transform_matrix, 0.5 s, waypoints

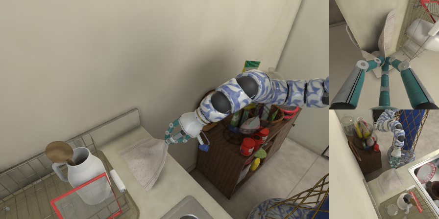R 790 -6 1052, 68 4 -73, 73 10 68, 0, tips 0 -9 148, 5 5 148, -5 6 148. Camera 733 441 1573, 12 -76 -64, -99 -12 -4
matrix: -0.103 0.728 0.678 0.790 0.994 0.101 0.042 -0.006 -0.038 0.678 -0.734 1.052; gripper: 0.000; thumb: 0.000 -0.009 0.148; index: 0.005 0.005 0.148; middle: -0.005 0.006 0.148

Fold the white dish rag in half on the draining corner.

matrix: -0.067 0.782 0.619 0.829 0.996 0.093 -0.010 0.020 -0.066 0.616 -0.785 1.089; gripper: 0.042; thumb: 0.000 0.023 0.126; index: -0.028 -0.016 0.115; middle: 0.027 -0.016 0.115
